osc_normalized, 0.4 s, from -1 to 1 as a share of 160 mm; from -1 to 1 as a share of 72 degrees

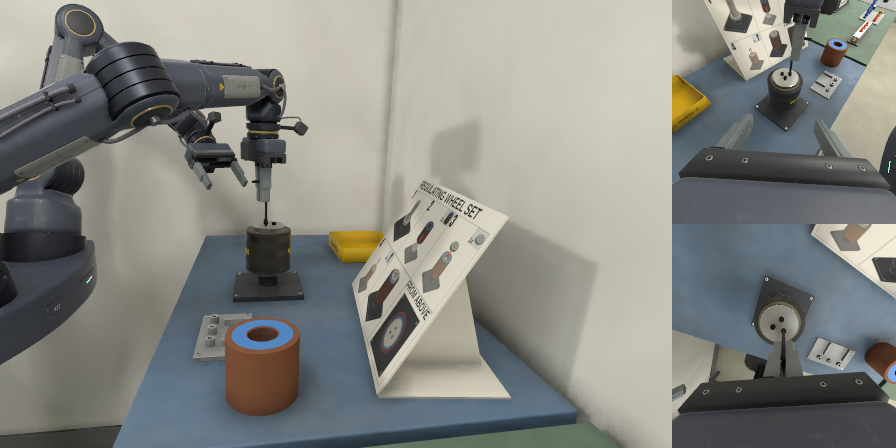R 534 63 217, 0 0 -100, 45 -90 0, 4. L 446 221 224, 45 -65 -61, -82 -57 0, 88. Base. Camera 520 -819 363, 19 96 -23, 98 -19 4

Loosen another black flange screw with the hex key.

[-0.003, 0.017, 0.054, -0.001, -0.003, -0.282, 0.99, 0.000, 0.000, 0.000, 0.000, 0.000, 0.000, -0.60, 0.000, 0.000, 0.000]
